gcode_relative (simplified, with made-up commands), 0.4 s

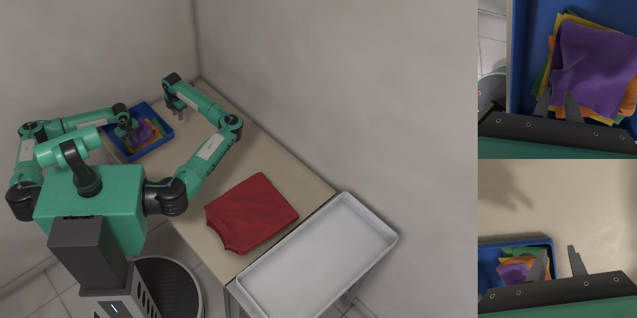R 684 -207 161, 0 0 -100, -73 -68 0, 36. L 625 29 46, 3 -4 -100, 64 -77 5, 24. Base. Camera -671 -460 1543, 61 -2 -79, -3 -100 0

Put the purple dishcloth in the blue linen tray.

T2 G91 G1 X-1.1 Y1.3 Z-1.1 A0.0 B0.0 C0.0 S16.5
